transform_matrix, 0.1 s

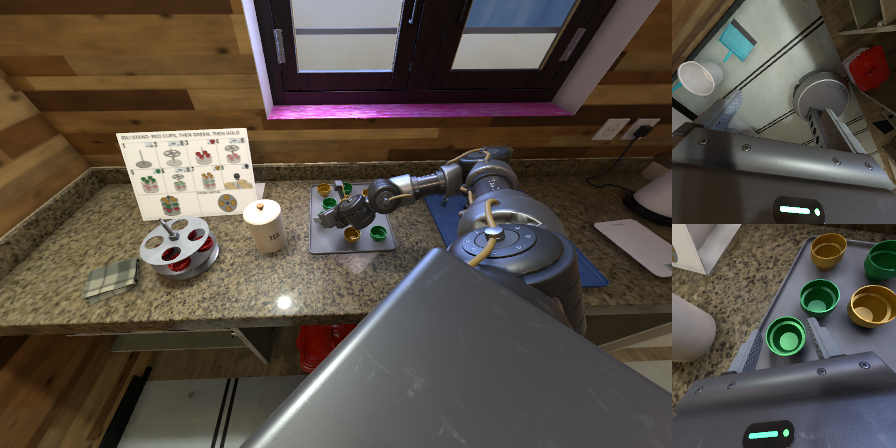R 543 -408 49, 76 -7 -65, -9 -100 0, 64. L 338 459 241, 0 0 -100, 0 -100 0, 110. Base. Head -43 47. Camera 109 -55 601, 50 -47 -73, -68 -73 0
right matrix: 0.643 -0.094 0.760 0.543 -0.062 -0.996 -0.070 -0.408 0.763 -0.002 -0.646 0.049; gripper: 0.064
left matrix: 1.000 0.000 0.000 0.338 0.000 -1.000 0.000 0.459 0.000 0.000 -1.000 0.241; gripper: 0.110
base: 0.000 0.000 0.000
head: -0.752 0.819

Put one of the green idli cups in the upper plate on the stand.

right matrix: 0.639 -0.095 0.764 0.543 -0.059 -0.996 -0.074 -0.408 0.767 0.003 -0.641 0.046
head: -0.750 0.820
